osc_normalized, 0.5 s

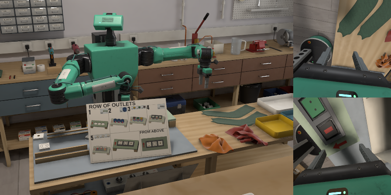R 472 -52 134, 1 0 -100, 92 -39 1, 98. L 437 501 212, 1 -1 -100, 100 -8 1, 64. Base. Camera 2071 -631 942, -84 37 -39, 41 91 0

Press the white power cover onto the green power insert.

[0.014, -0.837, -0.044, 0.003, 0.007, -0.594, -0.78, 0.000, 0.000, 0.000, 0.000, 0.000, 0.000, -0.16, 0.000, 0.000, 0.000]
